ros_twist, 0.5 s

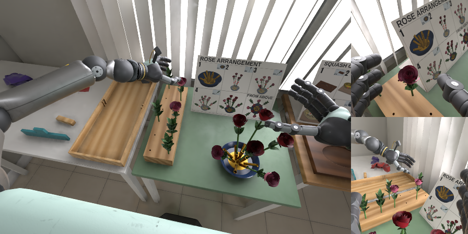R 457 -220 408, 54 84 -7, 84 -52 14, 126, tips 0 -75 145, 23 74 147, 0 74 147, -23 74 147. L 688 134 289, 68 -57 -46, -70 -70 -16, 74, tips 0 47 145, 23 -45 146, 0 -45 147, -23 -45 146. Base. Camera 124 11 739, 59 11 -80, 18 -98 0

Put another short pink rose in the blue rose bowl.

right_twist: {linear: {x: 0.004, y: 0.003, z: -0.001}, angular: {x: 0.00, y: 0.00, z: 0.00}}
right_gripper: {position: 0.126}
right_thumb: {thumb_x: 0.000, thumb_y: 0.000, thumb_z: 0.000}
right_index: {index_x: 0.000, index_y: 0.000, index_z: 0.000}
right_middle: {middle_x: 0.000, middle_y: 0.000, middle_z: 0.000}
right_ring: {ring_x: 0.000, ring_y: 0.000, ring_z: 0.000}
left_twist: {linear: {x: 0.004, y: 0.002, z: -0.002}, angular: {x: 0.00, y: 0.00, z: 0.00}}
left_gripper: {position: 0.074}
left_thumb: {thumb_x: 0.000, thumb_y: 0.000, thumb_z: 0.000}
left_index: {index_x: 0.000, index_y: 0.000, index_z: 0.000}
left_middle: {middle_x: 0.000, middle_y: 0.000, middle_z: 0.000}
left_ring: {ring_x: 0.000, ring_y: 0.000, ring_z: 0.000}
cmd_vel: {linear: {x: 0.001, y: 0.000}, angular: {z: 0.001}}
